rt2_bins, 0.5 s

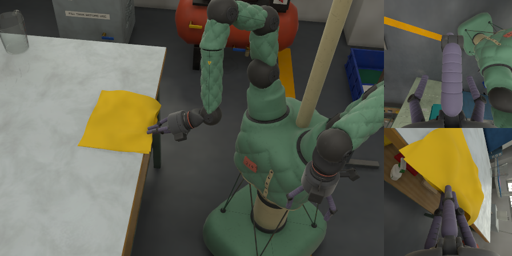R 435 -328 831, 61 -63 -48, 34 -34 88, 8. L 369 303 1045, 0 0 -100, 0 -100 0, 102. Camera 1048 569 2027, -46 -50 -73, -77 64 4

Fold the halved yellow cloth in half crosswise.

0 137 118 161 155 155 129 241 128 128 128 128 128 128 0
